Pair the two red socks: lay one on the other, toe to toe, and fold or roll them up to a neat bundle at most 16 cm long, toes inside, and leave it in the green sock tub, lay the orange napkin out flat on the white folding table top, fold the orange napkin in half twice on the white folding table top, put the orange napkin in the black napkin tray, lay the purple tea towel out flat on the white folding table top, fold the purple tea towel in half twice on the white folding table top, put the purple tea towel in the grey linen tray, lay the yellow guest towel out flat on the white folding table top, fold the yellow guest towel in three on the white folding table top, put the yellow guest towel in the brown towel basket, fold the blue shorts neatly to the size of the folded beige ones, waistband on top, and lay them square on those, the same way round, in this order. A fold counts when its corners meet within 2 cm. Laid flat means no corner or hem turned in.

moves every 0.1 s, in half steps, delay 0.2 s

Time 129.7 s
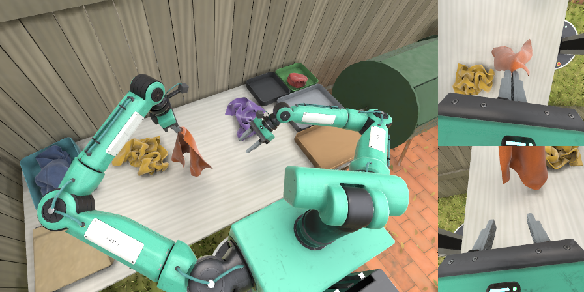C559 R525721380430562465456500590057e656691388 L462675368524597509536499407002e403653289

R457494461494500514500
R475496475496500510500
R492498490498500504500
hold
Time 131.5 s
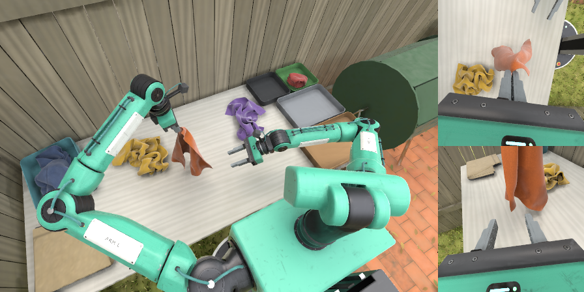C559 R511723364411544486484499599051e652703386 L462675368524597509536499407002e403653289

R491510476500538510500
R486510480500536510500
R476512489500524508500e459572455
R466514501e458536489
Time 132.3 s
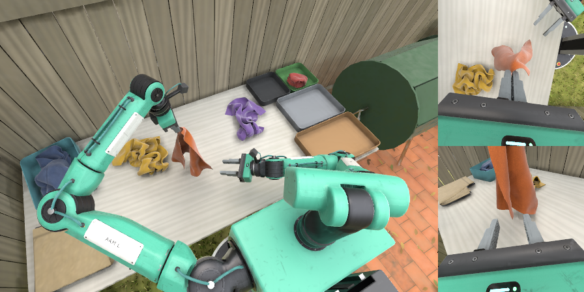C559 R502728359408534519521501598044e639737368 L462675368524597509536499407002e403653289

hold
hold
hold
hold
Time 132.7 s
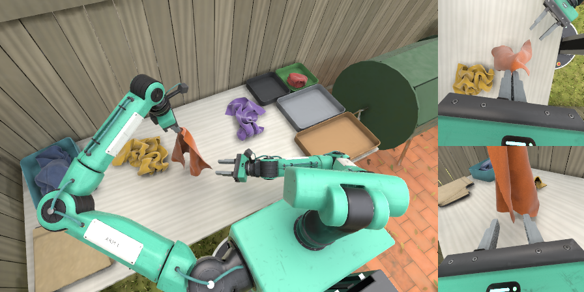C559 R499729359408534519521501598044e635739369 L462675368524597509536499407002e403653289

hold
R502500500
hold
hold
R502498498
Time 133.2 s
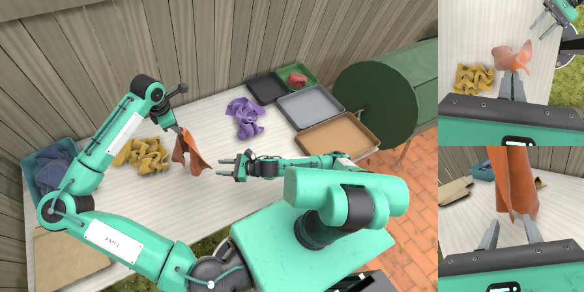C559 R499730359408534519521501598044e636738369 L462675368524597509536499407002e403653289

hold
Re500488514
Re499466534
Re499450550
Re497444554
Re495444552
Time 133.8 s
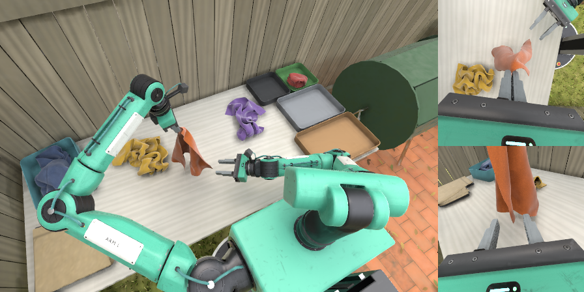C559 R499730359408534519521501598044e636735372 L462675368524597509536499407002e403653289

Re493442548
Re489442546
Re487442544
Re485440542
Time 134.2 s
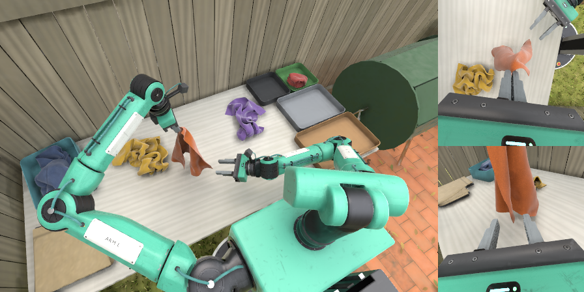C559 R499730359408534519521501598044e635724382 L462675368524597509536499407002e403653289

Re485446536
hold
hold
hold
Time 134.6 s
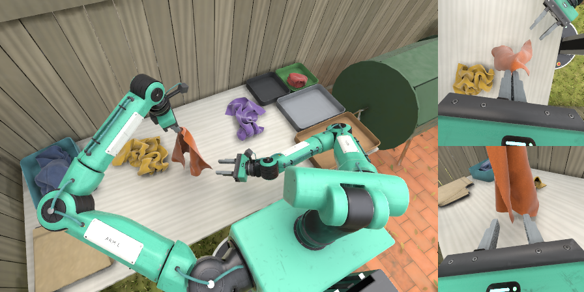C559 R499730359408534519521501598044e632712390 L462675368524597509536499407002e403653289

R492502500
R482508502500500500503
R478512504
R478512504500500500494
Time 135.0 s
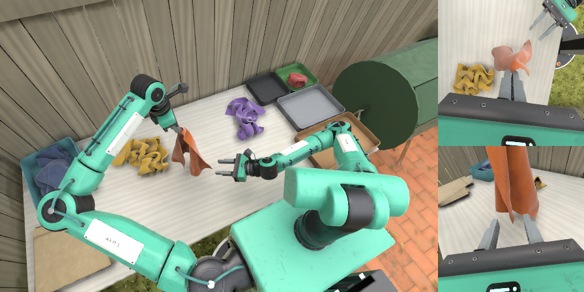C559 R498730360408534519521501598045e631712391 L462675368524597509536499407002e403653289

R478508502
R478508502
R478508502
R480508504e480498506
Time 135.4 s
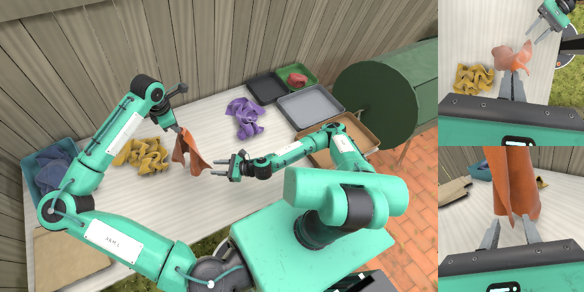C559 R492733360408534519520501598041e627714391 L462675368524597509536499407002e403653289

R488504502e486494506
Re494496502
hold
R504498498500500500460
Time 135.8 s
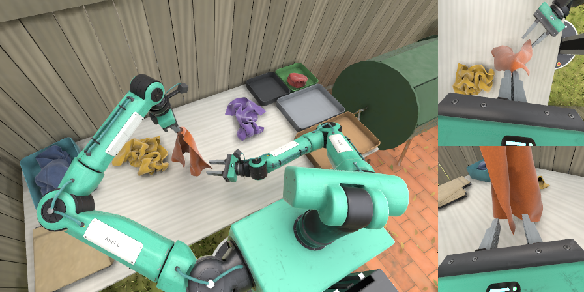C559 R489734361408534519521501598041e623714392 L462675368524597509536499407002e403653289

hold
hold
R500498498
hold
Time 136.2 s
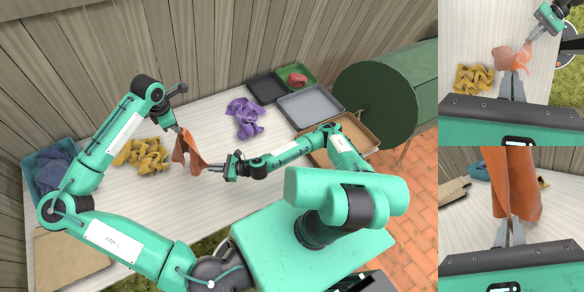C559 R489734361408534519521501598002e623714392 L462675368524597509536499407002e403653289

hold
hold
hold
hold
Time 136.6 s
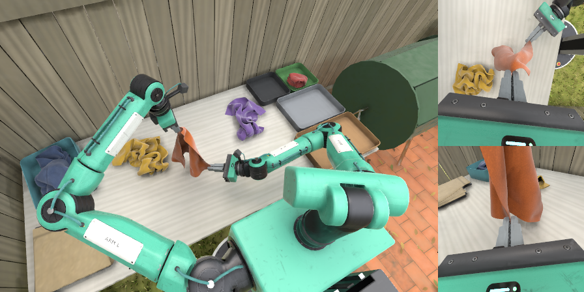C559 R489734361408534519521501598002e623714392 L462675368524597509536499407002e403653289

hold
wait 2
R514482510500490490500 L502500498500498502500
R526466523500482480500 L502502498
R531458529501478476500 L502502500500498502500
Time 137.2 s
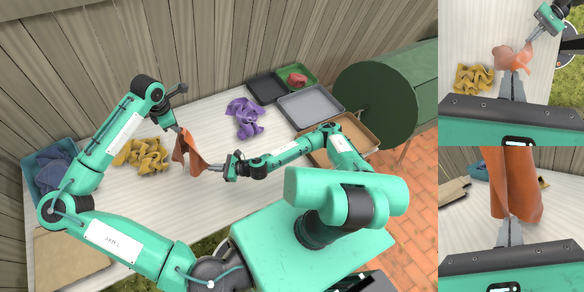C559 R489734361408534519521501598002e623714392 L462675368524597509536499407002e403653289

R533458529501478476500 L502504500500498502500
R535458529501478474500 L502502498500498502500
R535458527501478474500 L502502496500498502500
R533458525499478474500 L502504498500498502500
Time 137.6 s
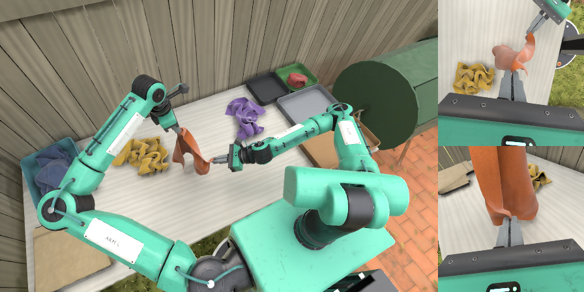C559 R495727367412548506506498600002e627690401 L462676369523597509538500407002e403653290

R533460527499478476500 L502504498500498502500
R533460531501480476500e498356484 L502502498
R531464529500482478500e508416482 L502502496500498502500
R527460529503484476500e508450486 L502504498498498502500
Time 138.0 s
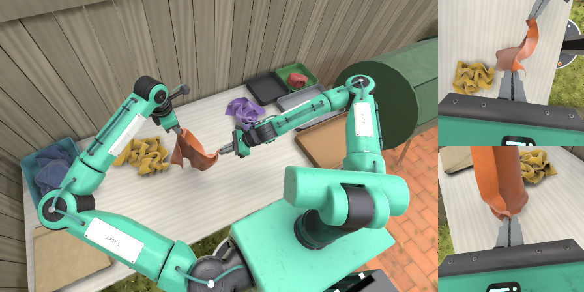C559 R502719373423563493490499599002e629655402 L462677369521597509539500408002e403653290

R525452533507484474500e502462490 L502506500498498502500
R525446533509484470500 L502506500500496502500
R525444531511486470500 L502508498500496502500
R525444531511486470500 L502508498498498502500
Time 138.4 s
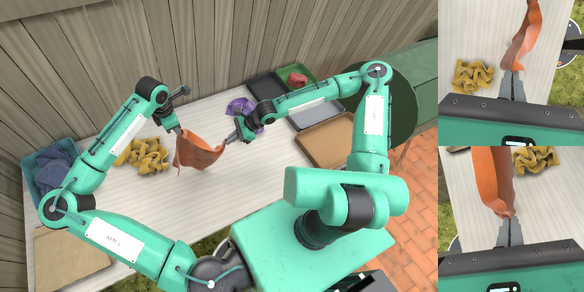C559 R508710380436576486478499598002e631640399 L462678369520598508540500408002e403653290

R527444535511486470500 L502508500498498504500
R527444537511486470500 L502508500
R527442535509486470500e470458489 L504508500500498502500
R525440535509486468500 L502506498500496502500
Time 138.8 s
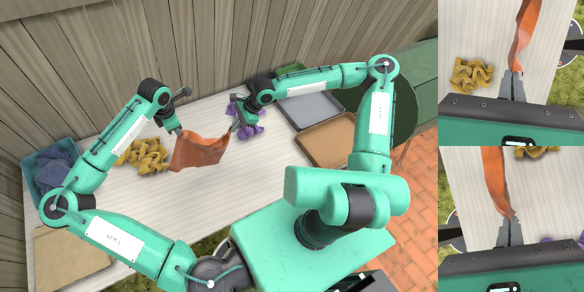C559 R513698388456589486467498595002e630633397 L463680369518598508542499409002e403653291

R523442535511488470500 L502506496500496504500
R517458526508492478500 L500504498
R510482512504496490500
hold
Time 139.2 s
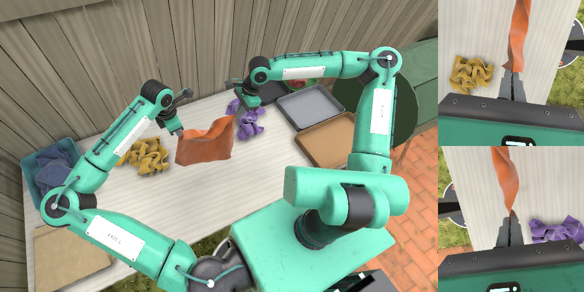C559 R519686395477597489458500591002e624624394 L463682369516598508544500410002e403654291

hold
hold
hold
L502498496
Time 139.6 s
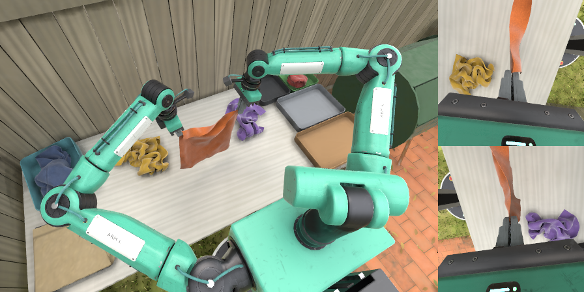C559 R520684397482598490456501590002e623623394 L463682369515599508544500410002e403654291

R500500498 L504498496
hold
hold
hold
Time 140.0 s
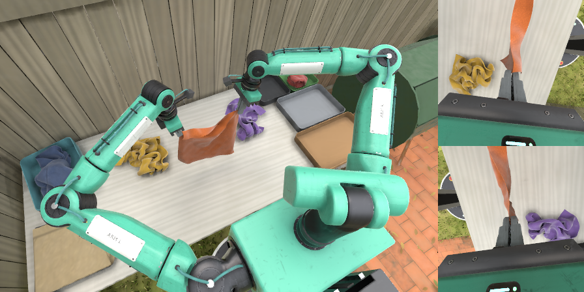C559 R520684397482598490456501590002e622623394 L463682369515599508544500410002e403654291

hold
hold
hold
hold
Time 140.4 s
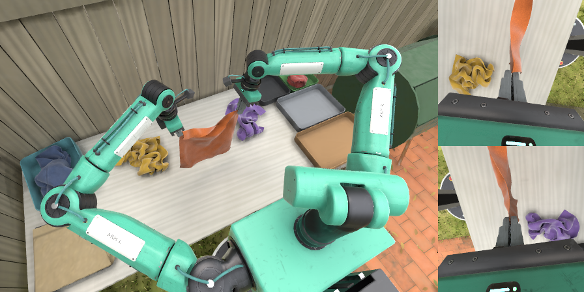C559 R520684397482598490456501590002e622623394 L463682369515599508544500410002e403654291

hold
hold
hold
hold
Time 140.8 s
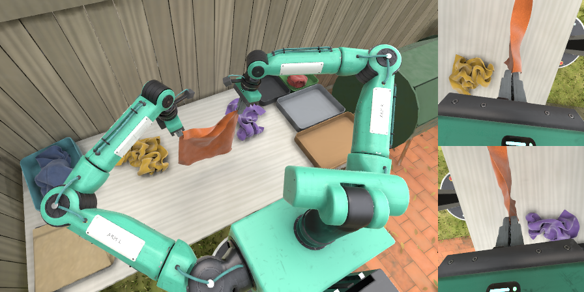C559 R520684397482598490456501590002e622623394 L463682369515599508544500410002e403654291

hold
hold
R494504518504500494500 L490506518498500502500
R487510540506500490500e458498505 L479512538496500506500
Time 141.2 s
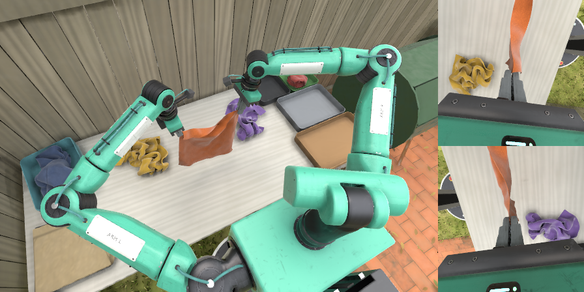C559 R520684397482598490456501590002e622623394 L463682369515599508544500410002e403654291

R481516552506500488500e450500507 L473516545496500508500
R481516550506500488500e450502507 L475516545498500508500
R483514546506500488500e448504505 L475514543498500508500
R485514546506500488500e450506505 L477514544498500508500
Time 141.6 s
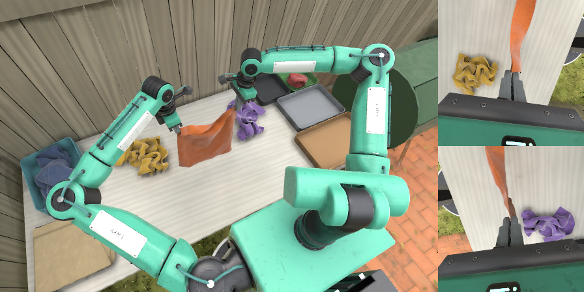C559 R517686404487599493456501590002e616623395 L459685376512599505544499410002e406654296

R485514546506500488500e448508505 L477514542498500508500
R485514548508500488500 L475514543498500508500
R483514548508500488500 L475518543498500508500
R483512548506500488500 L475518543498500508500
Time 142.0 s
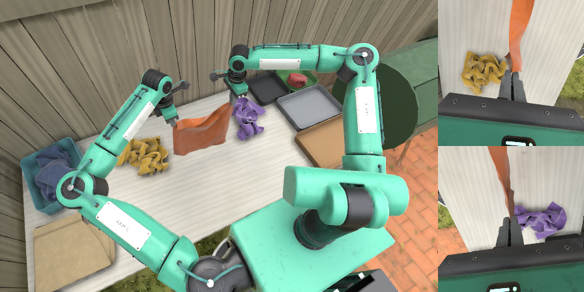C559 R513689415496600497456501590002e606623396 L454688385507600503544500410002e409654302

R483512548506500488500 L475516541498500508500
R483512544506500490500e444514499 L475514537498498506500
R489518524e462512499 L486518520498498504500
R498522502 L498522502500500502500
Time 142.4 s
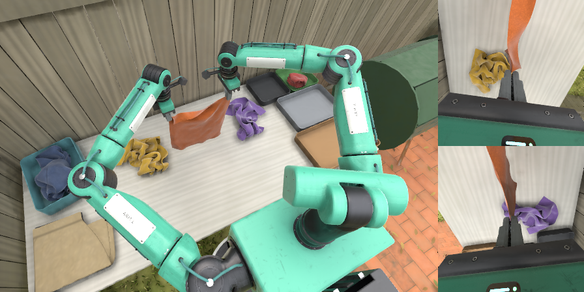C559 R509693425505600501457501590002e595626396 L448692395502600501544500410002e414655309

R504526490502500500500 L504524492
R504526488 L504526490e496510498
R506528482 L508528484
R511528474 L511528476
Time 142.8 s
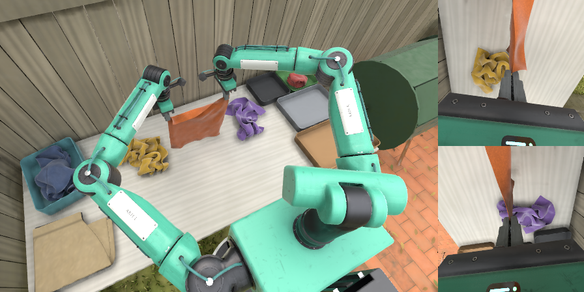C559 R508698428508600503457500590002e591628396 L446697398500600500544500410002e415657311

R515526472 L513526472
R517522470 L515524470
R519528464502498502500 L519528464
R521534458506498502500e518500500 L521534456
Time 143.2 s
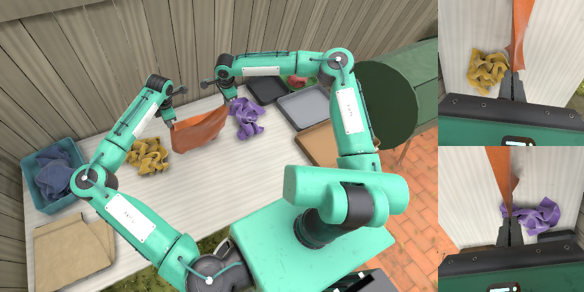C559 R509704424508600504457500590002e593629397 L448703393500600500545500411002e412659308

R523538454508500502500e518498498 L523536454
R523536454508500504500e518500500 L523538454e486516480
R523536454506500504500e518502502 L523538456
R525536457506500504500e514502502 L525536457
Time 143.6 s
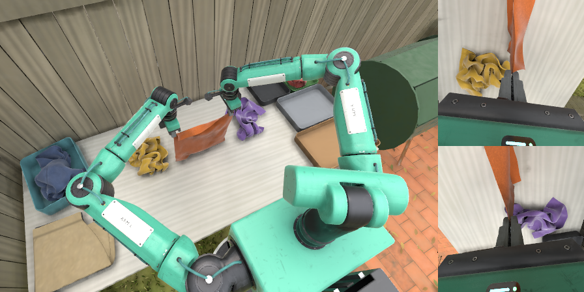C559 R514711416507599508456496590002e598628397 L452711385500600500545500410002e409663303

R523538456506498504500 L525536457
R523534458508498502500 L523536454
R525536457508500502500 L523538454
R523536454506500504500 L523536454
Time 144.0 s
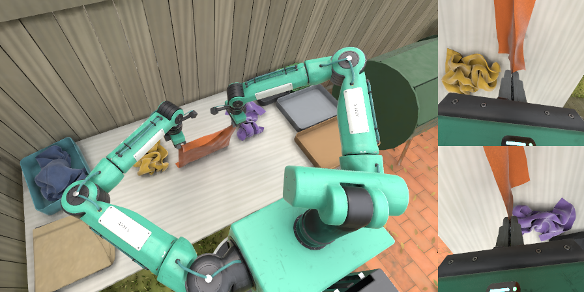C559 R518720407503599512456490589002e602628398 L457719376500600500545500410002e406667298

R523538454506498504500e500504502 L525538453
R523538454508498504500 L525538455
R523536454508500504500e498516506 L525538455
R523536454506500502500e506538514 L523538456
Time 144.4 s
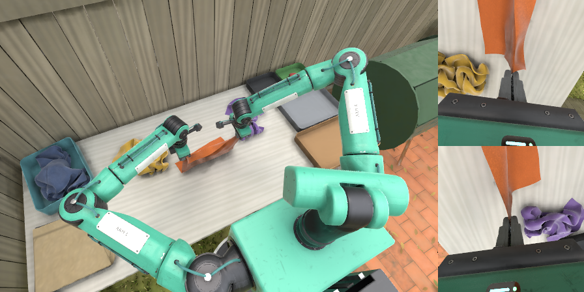C559 R523728397501598518456485588002e603628398 L462727367500600500545500410002e404671294

R521536460508498504500e504540514 L523534458
R521534466510498504500 L521528462
R521532464510500504500 L517528464
R519530462508500504500 L517530464
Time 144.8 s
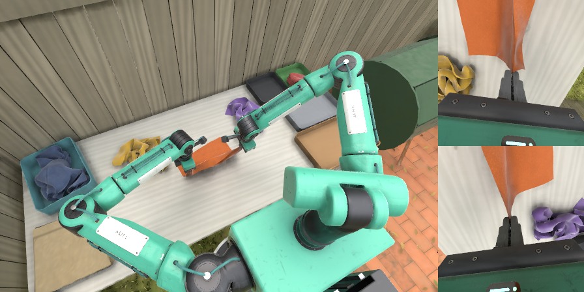C559 R527736389498597523456478587002e604634400 L466736358500600500544500410002e403675290

R517530462508498504500 L517530464
R519530464510498504500e490540512 L519530464e498512492
R519530462510500506500e496556514 L519530464
R519528462510500506500e492552512 L519530464
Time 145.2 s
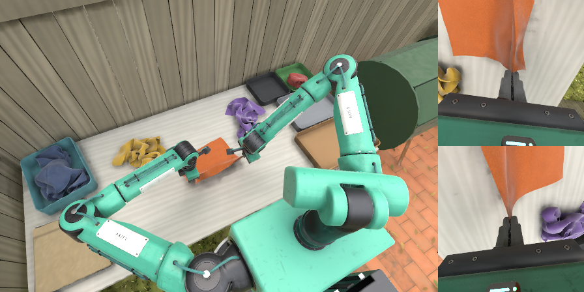C559 R531743381495595530456471585002e601638401 L470742350500600500545500410002e402679288

R517530462510498504500 L519528464
R517532460510498504500 L517528462
R517532460510500504500 L517530462
R517530460510500504500 L519530462
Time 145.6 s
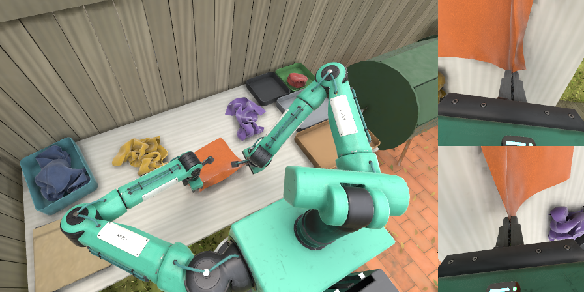C559 R535749373491593536456464582002e599648403 L474749343500600500545500410002e401682286

R517530464510498504500e480562504 L521530464
R519530462510498504500e492576506 L521530464
R521530462510500506500e490576502 L521530464e502518496
R521526464510500506500e488570498 L519526464
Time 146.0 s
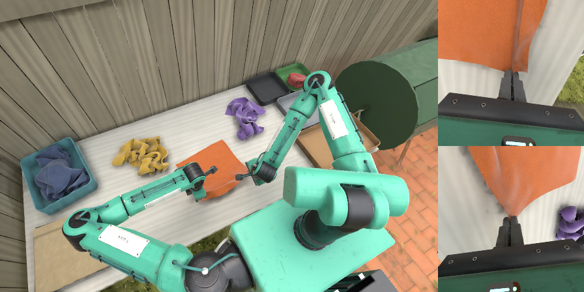C559 R538756365488590543457456579002e593659404 L477756335500600500545500410002e402687284

R513516476e494546498 L513516476
Re502518502
hold
R502498500
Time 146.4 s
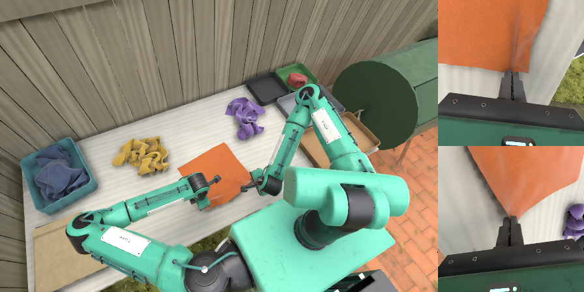C559 R541762359485586548459450576002e590673404 L481761329500600500545500410002e402690283

hold
hold
hold
R502498500
hold
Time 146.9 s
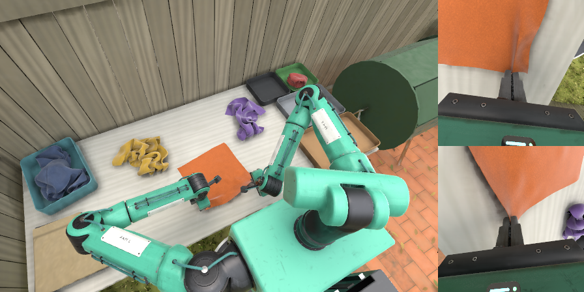C559 R541762359485586548458450576002e591673404 L481761329500600500545500410002e402690283

R502498498
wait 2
R502500498 L500500498
R506506494496500500500e516512500 L502506496
R510514490494500500500e528524503 L502514494
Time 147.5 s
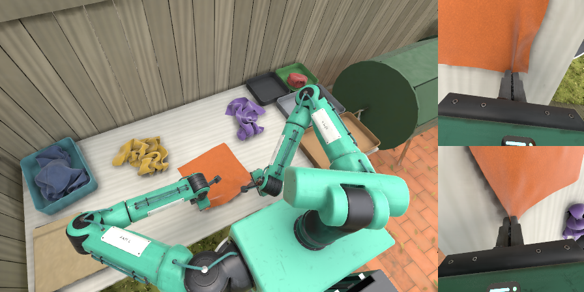C559 R542762359485586548458450576002e591673404 L481761329500600500545500410002e402690283

R512518488492500502500e536532501 L504520494
R512518484492500502500e534532501 L504520494
R510516486492500504500 L504516496
R508516488492500504500 L502514496
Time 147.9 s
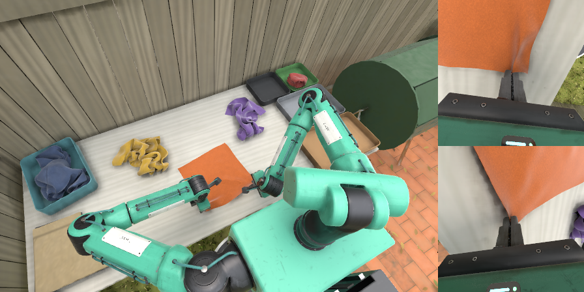C559 R543765357485589544459454579002e595678404 L481765328500600500544500410002e402691282

R506514488494500504500e528518501 L502514494
R506512488494500504500e532524499 L504514492
R506506492
hold
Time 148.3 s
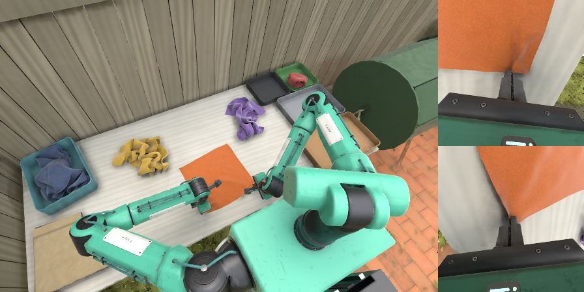C559 R545768354483590539460457581002e601682404 L481768327500600500545500410002e403693282

hold
hold
hold
R502498496500500500514 L502498498500500500508
R502498494 L502498498500500500516
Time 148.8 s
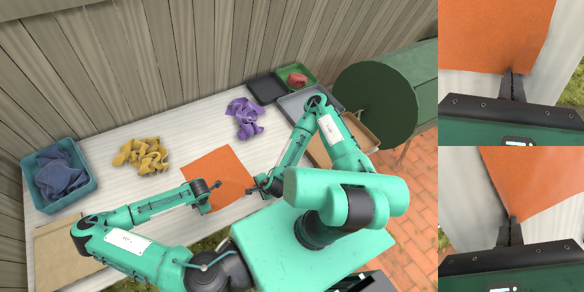C559 R545769354482591538460458581002e603684404 L481769327500600500545500410002e403694282

R502496494 L500496498
R504496494500500502508 L500494498500500500508
R504496494
R506496492498500500500 L502494496
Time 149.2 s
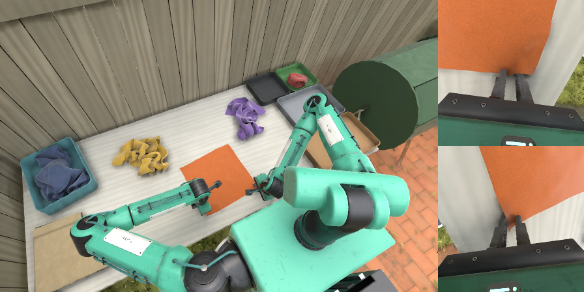C559 R545768353482591538460458582024e603685404 L481769327500600500545500410026e403694282

R508482488494500496500 L500482496
R510466482490500494500 L498468496500500500504
R512458480486500494500 L498460496
R510458488484500494509 L496456498500500502506
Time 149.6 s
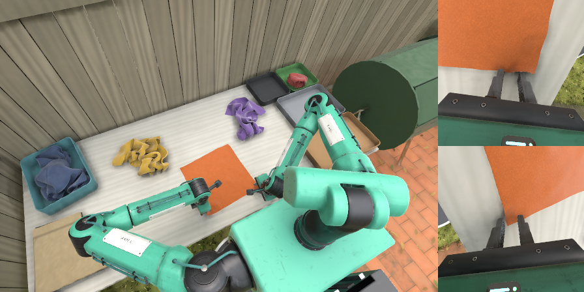C559 R547766351483592535460461583024e604684404 L481766326500600500545500410030e402693281

R502452514484500492500 L484448510
R493444542486500492507 L473440523500500500506
R487438556486500492500 L471436529
R487436558484500494506e558418493 L475434529500500500506
